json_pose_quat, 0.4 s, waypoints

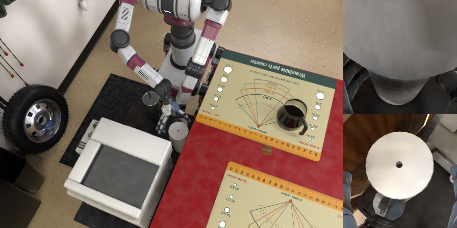R 612 192 277, 41 42 -81, 72 -70 0, 126, tips 0 -76 145, 23 103 129, 0 74 147, -23 103 129. L 621 207 61, 87 35 -34, 37 -93 0, 76, tips 0 48 145, 23 -45 147, 0 -46 147, -23 -45 147. Camera 1240 551 1810, -40 -24 -89, -38 92 -8
{"right": {"position": [0.612, 0.192, 0.277], "rotation": [0.118, -0.876, -0.372, -0.284], "gripper": 0.126, "thumb": [0.000, -0.076, 0.145], "index": [0.023, 0.103, 0.129], "middle": [0.000, 0.074, 0.147], "ring": [-0.023, 0.103, 0.129]}, "left": {"position": [0.621, 0.207, 0.061], "rotation": [0.109, -0.804, -0.155, -0.563], "gripper": 0.076, "thumb": [0.000, 0.048, 0.145], "index": [0.023, -0.045, 0.147], "middle": [0.000, -0.046, 0.147], "ring": [-0.023, -0.045, 0.147]}}

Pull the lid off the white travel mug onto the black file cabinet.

{"right": {"position": [0.622, 0.204, 0.247], "rotation": [0.117, -0.875, -0.371, -0.287], "thumb": [0.000, -0.075, 0.145], "index": [0.023, 0.102, 0.130], "ring": [-0.023, 0.102, 0.130]}, "left": {"rotation": [0.109, -0.804, -0.155, -0.564], "gripper": 0.061, "thumb": [0.000, 0.022, 0.141], "index": [0.023, -0.028, 0.145], "middle": [0.000, -0.032, 0.146], "ring": [-0.023, -0.033, 0.146]}}
